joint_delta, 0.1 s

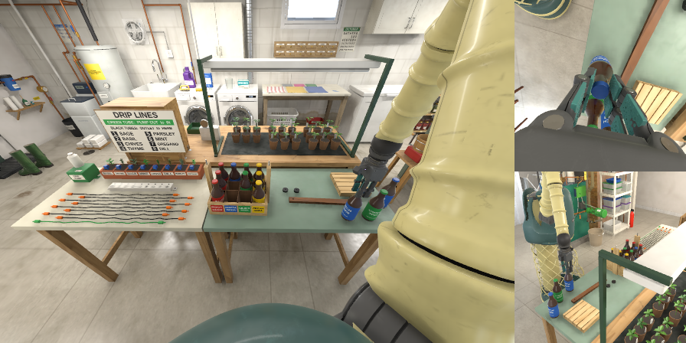R joints 159 22 -50 122 7 -28 59, 402 -665 995, 0 0 -100, 88 -47 0, 26. Torso joints 654. Base. Camera 129 -41 1515, 70 -34 -62, -44 -90 0

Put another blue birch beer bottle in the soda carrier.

R524450500508508458510474 B500500500
